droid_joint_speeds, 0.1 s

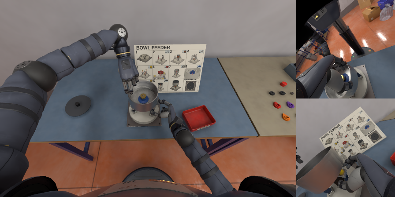R joints -13 16 -26 111 -15 -17 103, 468 -39 105, 46 83 -31, 88 -48 0, 46, tips 15 16 124, 24 77 125, 6 77 125, -10 40 66, -21 39 60. L joints 78 20 -80 67 112 -107 -111, 509 98 225, 0 0 -100, 95 32 0, 42, tips 15 -18 124, 24 -75 126, 6 -76 125, -10 -40 66, -22 -39 59. Torso joints 799. Base. Head 0 55. Camera 122 1 680, 57 0 -82, 0 -100 0

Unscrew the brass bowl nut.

[0.00, -0.01, 0.00, 0.00, -0.01, 0.00, -0.01, 0.52, 0.000, 0.000, 0.000, 0.000, 0.000, 0.000, 0.000, 0.000, 0.000, 0.000, 0.000, 0.000, 0.000, 0.000, 0.000, 0.10, -0.58, -0.30, -0.39, 0.02, -0.04, -0.43, 0.56, 0.000, 0.000, 0.000, 0.000, 0.000, 0.000, 0.000, 0.000, 0.000, 0.000, 0.000, 0.000, 0.000, 0.000, 0.000, 0.001, 0.000, 0.000, 0.00, 0.00, 0.00]
